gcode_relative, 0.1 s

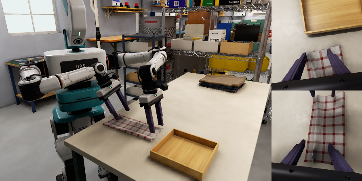R 367 138 46, 26 35 -90, 41 -88 -23, 74. L 550 230 33, 18 10 -98, 43 -90 -1, 66. Base. Camera 1203 -226 499, -83 44 -34, 48 88 -2

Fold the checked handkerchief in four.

T1 G91 G1 X-0.1 Y-0.8 Z0.1
T2 G91 G1 X-0.2 Y-0.3 Z0.5
